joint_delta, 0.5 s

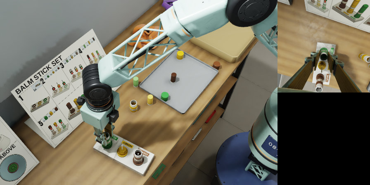R joints 43 39 91 0 50 39, 640 -564 97, 0 0 -100, -99 -15 0, 31. Torso joints 60. Camera 1027 -110 1194, -47 -35 -81, -61 79 1

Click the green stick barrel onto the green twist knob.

R501506505500489499469
